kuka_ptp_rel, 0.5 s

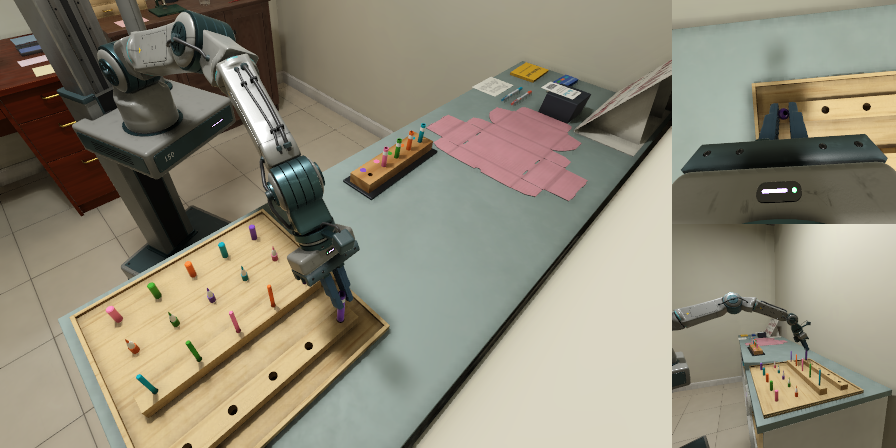R joints 8 65 -29 51 37 42 -18, 810 -270 114, 46 -16 -87, -34 -94 0, 13. Torso joints 518. Camera 942 -566 657, -30 61 -73, 89 46 2

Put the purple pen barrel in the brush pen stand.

PTP_REL {A1 -1.93, A2 -1.71, A3 -1.62, A4 2.72, A5 1.42, A6 -0.21, A7 -0.61}
GRIP(0.1)
SET_torso({t1 -1.5})
